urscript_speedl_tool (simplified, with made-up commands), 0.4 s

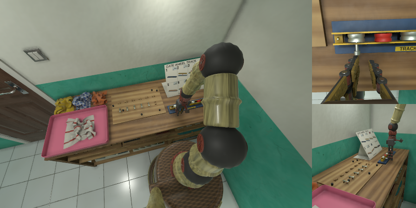R 197 884 456, 0 100 0, 97 0 25, 23. Base. Camera 932, 0 85 52, 100 0 0

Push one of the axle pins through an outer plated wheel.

speedl(in_tool([0.015, 0.007, 0.000, 0.00, 0.00, 0.01]), a=5)
rq_move(211)
set_base([0.000, 0.000, 0.000])
